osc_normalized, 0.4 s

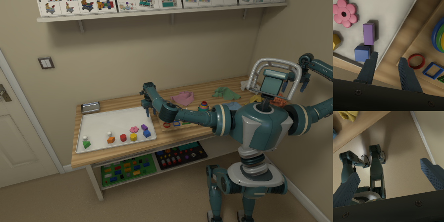R 285 -303 289, 0 0 -100, 0 -100 0, 110. L 245 626 132, 0 -1 -100, 50 -87 1, 38. Base. Camera -792 504 909, 81 1 -59, 1 -100 -1

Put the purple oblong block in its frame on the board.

[0.000, 0.000, 0.000, 0.000, 0.000, 0.000, -1.00, -0.101, 0.247, -0.149, -0.004, 0.002, 0.229, 0.31, 0.000, 0.000, 0.000]
